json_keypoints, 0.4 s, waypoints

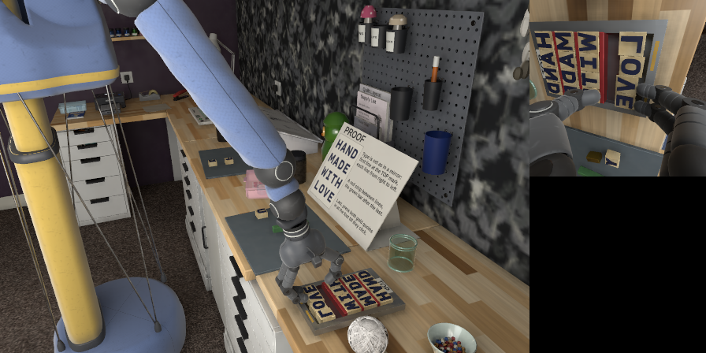R 432 -891 781, 27 -4 -96, -95 15 -27, 54, tips 0 -39 163, 15 38 166, -15 38 166. Base. Camera -37 -1573 1460, 41 82 -41, 89 -46 -4
{"arm": {"points": [400.2, -886.2, 896.2, 467.5, -896.6, 790.6, 396.6, -885.7, 770.6], "thumb": [0.0, -38.9, 163.3], "index": [15.2, 38.1, 166.3], "middle": [-15.2, 38.1, 166.3]}, "base": [0.0, 0.0, 0.000]}

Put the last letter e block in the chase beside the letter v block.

{"arm": {"points": [424.3, -890.3, 895.8, 492.5, -901.0, 790.6, 420.5, -889.9, 770.0], "thumb": [0.0, -39.8, 164.4], "index": [15.2, 38.4, 166.4], "middle": [-15.2, 38.4, 166.4]}, "base": [0.0, 0.0, -0.001]}
